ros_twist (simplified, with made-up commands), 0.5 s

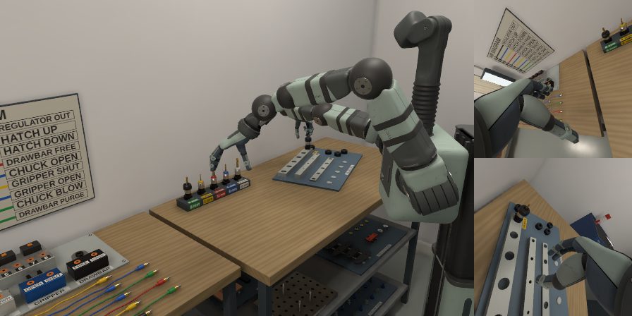R 371 -713 1019, 0 2 -100, -82 -58 -1, 41, tips 12 12 105, 20 66 105, 5 66 105, -8 34 55. L 565 64 1158, 0 1 -100, -100 0 0, 81, tips 13 10 103, 18 -89 104, 3 -89 105, -11 -90 102. Base. Camera 358 1108 1579, 17 -92 -35, -99 -17 -3

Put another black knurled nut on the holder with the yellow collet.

right_twist: {linear: {x: 0.007, y: 0.010, z: 0.003}, angular: {x: -0.01, y: 0.01, z: 0.00}}
right_gripper: {position: 0.042}
right_thumb: {thumb_x: 0.000, thumb_y: 0.000, thumb_z: 0.000}
right_index: {index_x: 0.000, index_y: 0.000, index_z: 0.000}
right_middle: {middle_x: 0.000, middle_y: 0.000, middle_z: 0.000}
right_ring: {ring_x: 0.000, ring_y: 0.000, ring_z: 0.000}
left_twist: {linear: {x: 0.009, y: 0.011, z: -0.005}, angular: {x: -0.01, y: 0.00, z: 0.00}}
left_gripper: {position: 0.081}
left_thumb: {thumb_x: 0.000, thumb_y: 0.000, thumb_z: 0.000}
left_index: {index_x: 0.000, index_y: 0.000, index_z: 0.000}
left_middle: {middle_x: 0.000, middle_y: 0.000, middle_z: 0.000}
left_ring: {ring_x: 0.000, ring_y: 0.000, ring_z: 0.000}
cmd_vel: {linear: {x: -0.014, y: -0.012}, angular: {z: -0.048}}
